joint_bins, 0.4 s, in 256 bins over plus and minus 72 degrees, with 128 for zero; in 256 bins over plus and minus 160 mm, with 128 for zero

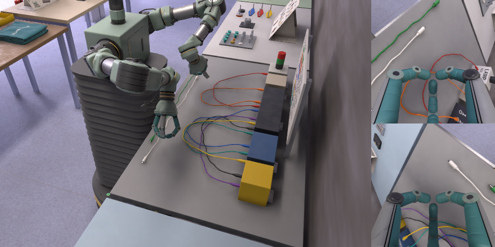R joints 114 41 -130 139 120 -121 35, 366 -336 100, 13 -58 -80, -14 79 -60, 13, tips 0 -14 133, 12 7 133, -12 8 132. L joints 110 18 -121 134 132 -121 50, 368 213 102, 18 60 -78, 16 77 62, 13, tips 0 14 132, 12 -7 133, -12 -7 133. Torso joints 351. Base. Camera 733 -1167 896, -25 74 -62, 95 32 1

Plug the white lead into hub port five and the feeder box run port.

122 129 124 129 134 133 151 23 128 128 128 128 128 128 128 128 128 124 141 121 136 126 134 142 23 128 128 128 128 128 128 128 128 128 128 128 128 128
